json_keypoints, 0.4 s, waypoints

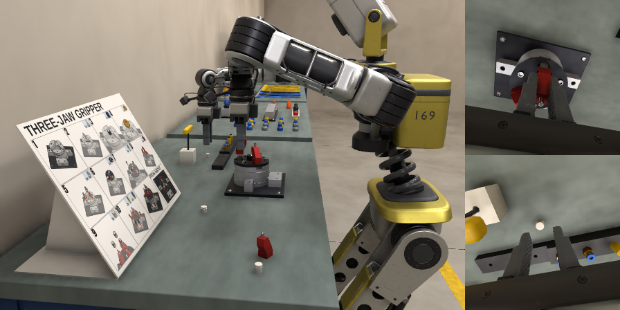R 520 -287 921, 0 0 -100, -1 -100 0, 30. L 374 -14 976, 0 0 -100, 0 -100 0, 15. Base. Camera 242 1135 1257, 13 -96 -26, -99 -13 0
{"right": {"points": [519.4, -286.3, 1041.2, 519.9, -261.7, 921.1, 519.3, -311.7, 921.3]}, "left": {"points": [373.8, -13.8, 1095.8, 373.5, -31.3, 975.8, 373.6, 3.7, 975.8]}, "base": [0.0, 0.0, 0.000]}

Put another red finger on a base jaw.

{"left": {"points": [374.0, -14.6, 1093.7, 373.7, -24.6, 973.7, 373.8, -4.6, 973.7]}}
